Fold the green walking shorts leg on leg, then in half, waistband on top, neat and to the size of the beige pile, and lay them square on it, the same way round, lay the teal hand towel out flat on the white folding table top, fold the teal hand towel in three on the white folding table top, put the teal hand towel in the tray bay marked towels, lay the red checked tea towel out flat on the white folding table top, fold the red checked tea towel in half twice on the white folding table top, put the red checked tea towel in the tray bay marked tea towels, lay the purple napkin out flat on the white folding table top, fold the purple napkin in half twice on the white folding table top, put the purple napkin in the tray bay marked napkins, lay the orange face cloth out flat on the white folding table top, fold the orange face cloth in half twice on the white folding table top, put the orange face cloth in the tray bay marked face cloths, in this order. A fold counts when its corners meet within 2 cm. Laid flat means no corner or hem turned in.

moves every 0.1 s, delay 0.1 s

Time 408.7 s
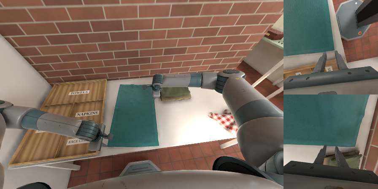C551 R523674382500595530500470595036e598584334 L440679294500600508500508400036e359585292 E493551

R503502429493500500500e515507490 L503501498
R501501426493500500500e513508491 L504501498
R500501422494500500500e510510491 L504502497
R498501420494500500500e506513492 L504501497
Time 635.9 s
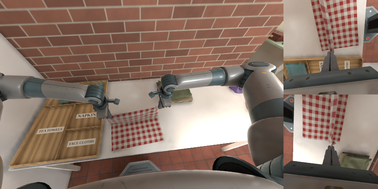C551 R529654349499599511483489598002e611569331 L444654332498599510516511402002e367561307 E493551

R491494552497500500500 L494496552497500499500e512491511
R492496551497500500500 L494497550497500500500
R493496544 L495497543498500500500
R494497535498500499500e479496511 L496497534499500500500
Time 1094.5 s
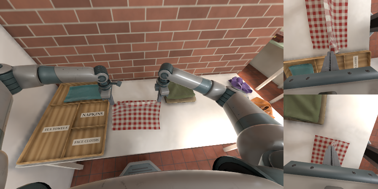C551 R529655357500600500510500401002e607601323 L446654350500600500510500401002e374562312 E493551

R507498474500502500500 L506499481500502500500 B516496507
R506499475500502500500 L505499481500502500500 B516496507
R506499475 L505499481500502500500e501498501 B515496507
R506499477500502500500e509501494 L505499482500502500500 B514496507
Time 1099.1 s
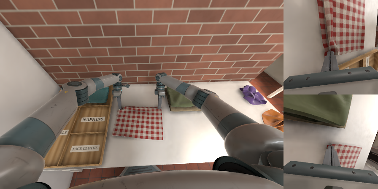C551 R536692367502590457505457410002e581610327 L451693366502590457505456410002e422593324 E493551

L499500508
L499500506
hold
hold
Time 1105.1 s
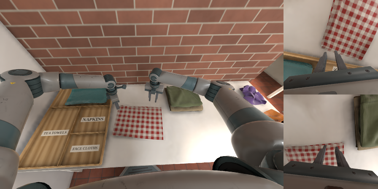C551 R520673372501600499597499477038e593597331 L449675359500600499541499409033e384571317 E493551

R487497501500476501500 L498499489501492500497
R488497501500475501495 L498499489501492500500
R487497500500475501496 L499499488500492500500
R487497500500475500500 L499499488500491500500e498499499
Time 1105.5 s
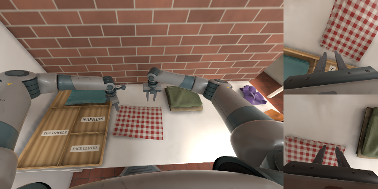C551 R515672373500600500600500506036e589596333 L448675355500600500550500413034e381572316 E493551

R486498500500475500500 L499499488500491500500
R486498500500475500500 L499499489500491500500
R485498500500475500500 L499500488500492500500
R485498500501475500500e485493507 L499500486500492500500
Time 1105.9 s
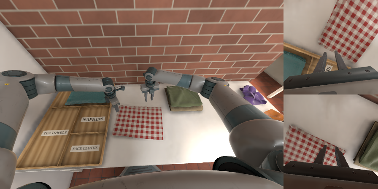C551 R511672373500600500595500530037e586595334 L448675352500600500557500418034e380571315 E493551

R485498500501475500500 L500500485500491500500
R485498500500475500500 L500499486500491500500
R484498500500475500504 L500499487500491500500
R484498501500476501500 L500498487500492500500
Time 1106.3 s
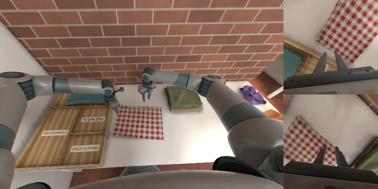C551 R507672373500600500584500555037e582593336 L448676348500600500564500423034e379572314 E493551

R484499500500477501500 L500499488500492500500
R488500499500483500500 L500499491
hold
hold
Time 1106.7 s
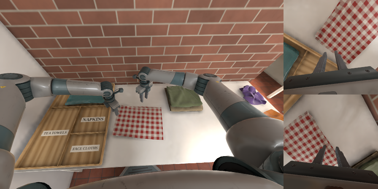C551 R502672374500600500568500573041e578592337 L448675345500600500570500429034e377572313 E493551

R499499499500498500503 L501499498
hold
R500499499500500500494
hold
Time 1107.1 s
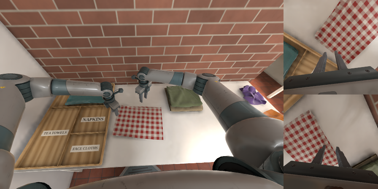C551 R501672374500600500565500576044e577592338 L448675345500600500571500430034e377573312 E493551

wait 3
R501499499
L501499499
hold
R501499499
hold
hold
R496500499500492500500 L500499496500497500500
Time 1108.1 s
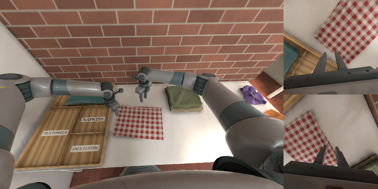C551 R501672374500600500565500576038e577592338 L448675345500600500571500430034e377573312 E493551

R491500499500485501504 L499499493500494500505
R487499499500479501500 L498499490500492500500
R485498499501476500497 L498499488500492500500
R484498499501475500500 L499499487500492500497
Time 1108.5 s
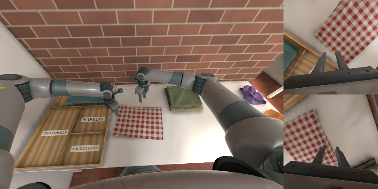C551 R499672374500600499556501583042e575592338 L447675343500600500574500433039e376573312 E493551

R484498499501475500500 L499499488500492500500
R484498500500475500500e482493505 L499499488500491500500
R484498500500475500500 L499499488500491500500
R484498498500475500500 L500499488500491500500
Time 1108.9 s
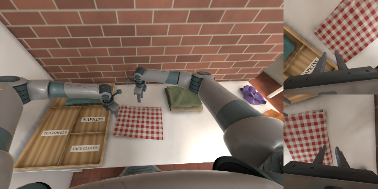C551 R493672374500600500528500596039e570590340 L447675339500600500581500441036e374574310 E493551

R484499497500475500500 L500500488500492500500
R485499497500475500504 L500500488500492500500
R485500498500475500500 L500500488500492500500
R486500498500475500497 L500499488500492500500
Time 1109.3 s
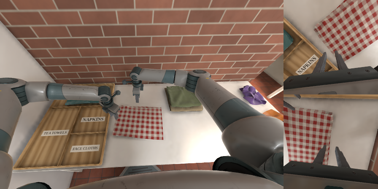C551 R488672373500600500501500600043e565589341 L447676336500600500586500449036e373575309 E493551

R486499498500475501500 L500499489500493500500
R486499498500475501500 L500499490500493500500
R486499498500476500500 L501500490500493500500
R487500498501476500500 L501499490500492500500
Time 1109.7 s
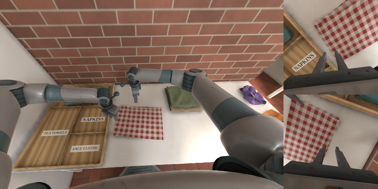C551 R484672373500600499477501597041e562588341 L447676333500600500589500455036e372576308 E493551

R487500497501475500500 L501499490500492500500e500500500
R487501497500475500500e485496502 L501499491500492500500
R487501497500475500504e484496502 L501499491500493500500
R485501497500475500500e482496501 L501500491500493500500
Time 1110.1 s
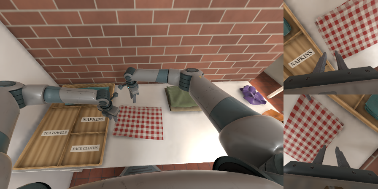C551 R479672373500600500449501586041e556587342 L447675330500600500593500464036e371576307 E493551

R484500496500475501497 L500500491500493500500
R483501495500475501500 L500501490500493500500
R483501495500475500500 L500501489500492500500
R482500496500475500500 L500501488500492501500
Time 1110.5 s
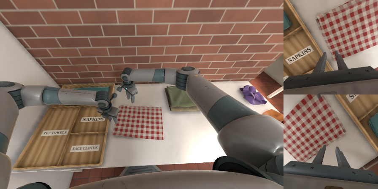C551 R475673372500600499430500572042e553586342 L447676328500600500595500470036e371577306 E493551

R481500496500475500500 L500501487500492501500
R480502496500476500500 L500501487500493500500
R479503495501476500500 L500501487500493500504
R477504494501475501500 L500502486500493500500
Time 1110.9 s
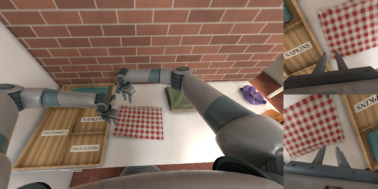C551 R469673371500600499414501550042e546586342 L447676324500600500598500478036e370579305 E493551

R475505493500475500500 L500504484500492500497
R471512491500476498500 L501510481499492498500
R467521489499477496500 L501516480499491496500
R467528489499480495500 L500520481499492494500
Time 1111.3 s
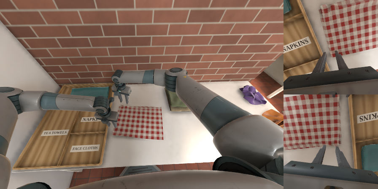C551 R461675369501600499403501526042e537586340 L446678320500600500599500486037e368581303 E493551

R471528491500484495500 L500521484500493494500
R481520494 L500515489
R491511496
hold
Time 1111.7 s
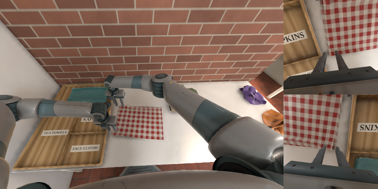C551 R451684367507600499400507506042e521591334 L447684315507600500600493494037e366587297 E493551

hold
R501500499500500500500
R500499499
hold
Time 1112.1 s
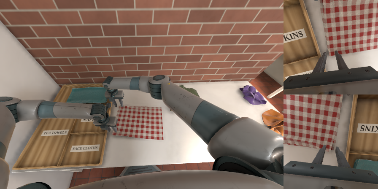C551 R451685366507600500400507506042e520591333 L446685314507600500600493495037e365587297 E493551

hold
R501504500 L501504503
R501511502 L500511507
R501520501e486509489 L500520508e507507503
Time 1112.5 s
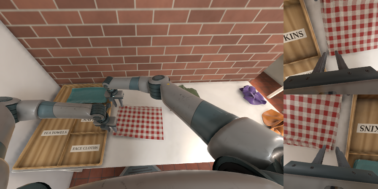C551 R450685367507600499400507506042e520591333 L446685315507600500600493494037e365587297 E493551

R501527499 L500527505
R501527498 L500528502
R502523498 L501524500
R501515499 L501515500
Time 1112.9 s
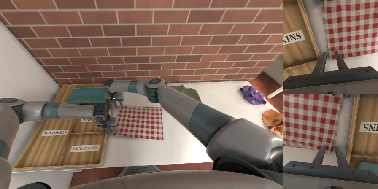C551 R450693367507600499400507506042e516595329 L446693317507600500600493494037e367591297 E493551

R501507499
hold
hold
hold
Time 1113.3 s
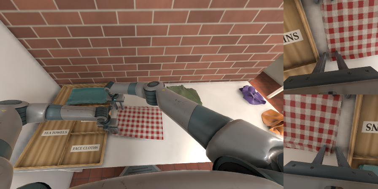C551 R450696368507600499400507506041e514597329 L446696318506600500600494494037e368593298 E493551

hold
R503504499500500499496 L502503499500500499495
R504504499500500499491 L504503499500500499491
R506504499 L505503499
R507504499500500499494 L506503499500500499495
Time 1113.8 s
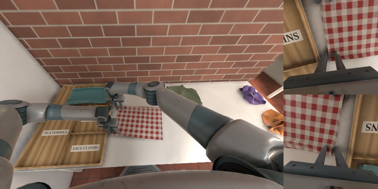C551 R450696368506600499400506506032e515597329 L446696318506600500600494494028e368593298 E493551

R508503499 L507503499
R509503498500500499494 L506503499500500500496
R510503498 L506503499
R509503498500500500494 L506504499500500500493
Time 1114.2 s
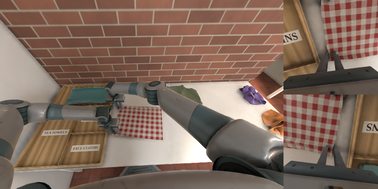C551 R451696368507600500400507505022e517597330 L447696318507600500600493494021e369593298 E493551

R508503499 L506504499
R508503499 L505504499
L504504498
L503504498
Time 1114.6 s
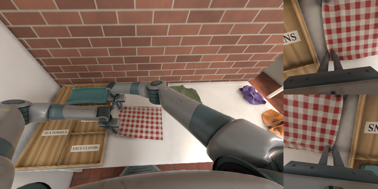C551 R452696367506600500400506505017e518597331 L448696318507600500600493494017e370593299 E493551

hold
hold
hold
R505503499500500499494 L502504498499500500493
R505503499500500499491 L503504498499500500492
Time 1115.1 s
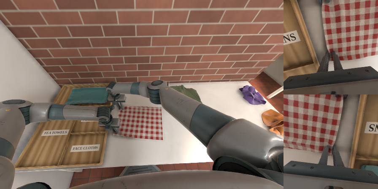C551 R453696367506600500400506505017e519597331 L449696318507600500600493494017e370594299 E493551

R506504499 L504504498
R506504499 L505505498
R506504499
R506504499500500500496
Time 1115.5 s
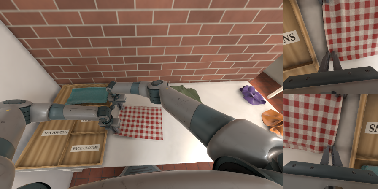C551 R453696367507600500400507505012e519597331 L449696318507600500600493495014e370594299 E493551

hold
hold
hold
R505503500500500500492 L502503498
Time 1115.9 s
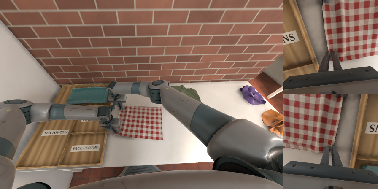C551 R454696367507600500400507505011e520597331 L450696318507600500600493495014e370594299 E493551

R505502500 L503501498
R504503500500500500500 L503501498500500500490
R505503500
L502501498500500500494
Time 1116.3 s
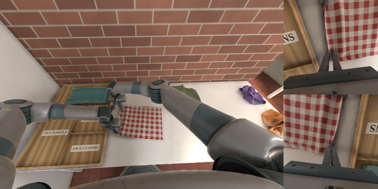C551 R454695367507600500400507505003e520597332 L450696318507600500600493495012e370594299 E493551

L502502499500500501495
L502503499499500501495
L502503499499500501495
hold
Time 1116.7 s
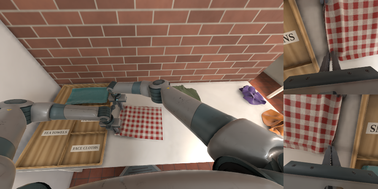C551 R455695367507600500400507505003e521597332 L450695318507600500600493495009e371594300 E493551

L501503499500500500500
hold
hold
hold
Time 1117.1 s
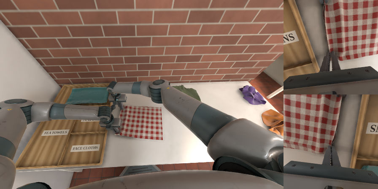C551 R455695367507600500400507505003e521597332 L451695318507600500600493495008e371594300 E493551

hold
R504498499 L500500500
R505493499 L501495500
R506486500499500499500 L502488500500500500500
R507479500499500498500 L504482499500500498500e496489502
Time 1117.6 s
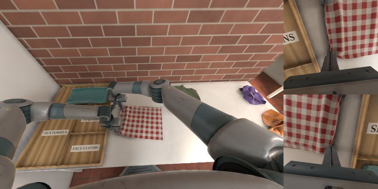C551 R455695367507600500400507505003e522597332 L451694317507600500600493495003e370593299 E493551

R509474500500500495500 L507475498500500495500
R510474498500500493500 L509473497500500493500
R509477498500500492500 L509477497500500492500
R507482499500501493500 L507482497499500493500
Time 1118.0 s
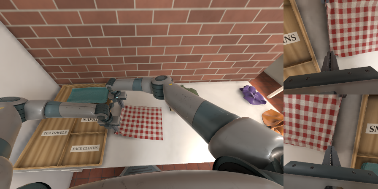C551 R458687367513599499401513505003e523592334 L453686317513599500599487495003e367589298 E493551

R505488500 L505489498
R503493500500500497500
hold
hold
